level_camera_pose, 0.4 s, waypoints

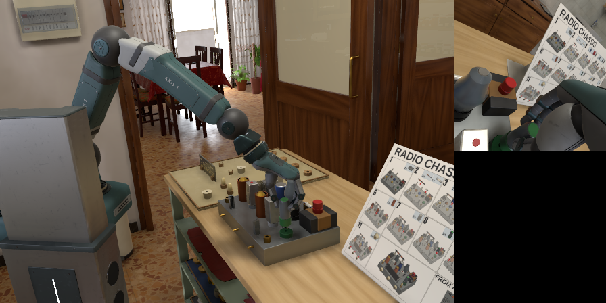R 105 463 943, 0 100 0, 95 0 -32, 18, tips 16 30 124, 21 63 125, 4 64 125. Base. Camera 1422, -3 32 95, 100 8 0
R526616486500600500595500468018t500500500i500500500m500500500 B500500500

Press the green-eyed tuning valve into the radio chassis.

R526617487500600500595500468004t502515496i499490497m501494497
